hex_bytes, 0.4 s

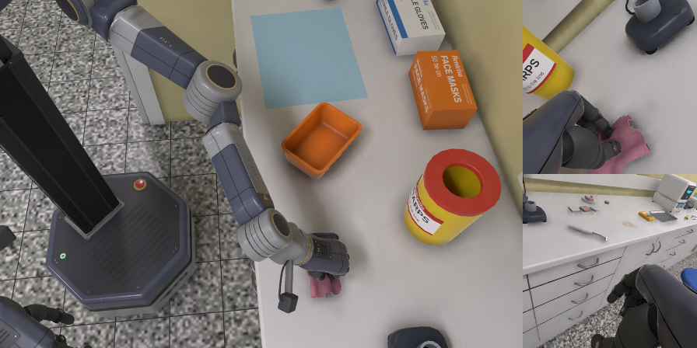R -291 727 121, 32 93 16, 64 -8 -76, 28, tips 15 17 124, 15 77 125, 7 44 75, -10 40 66, -22 39 59. L 119 883 258, 1 100 0, -100 1 -7, 0, tips 15 -42 124, 16 -59 126, 6 -44 71, -10 -40 63, -21 -39 56. Camera 900, -1 87 49, 100 1 0

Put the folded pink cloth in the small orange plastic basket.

800800800800800800B368008008008008008008008008008008008008008008008058007B1800800800FFF8008008008008008008017FD7D98028027D87FB7FF7E0
